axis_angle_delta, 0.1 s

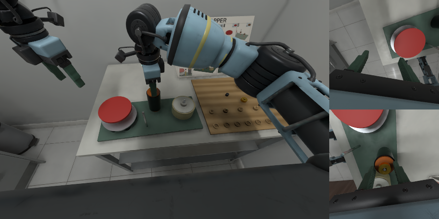R 526 15 147, 0 0 -100, 99 15 0, 46. L 509 274 223, 0 0 -100, -47 -88 0, 76. Base. Head -5 54. Camera 203 -6 452, 58 -5 -81, -8 -100 0

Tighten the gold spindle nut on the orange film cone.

right rotation: 0.00 0.00 1.00 5.5
base: 0.0 0.0 0.0
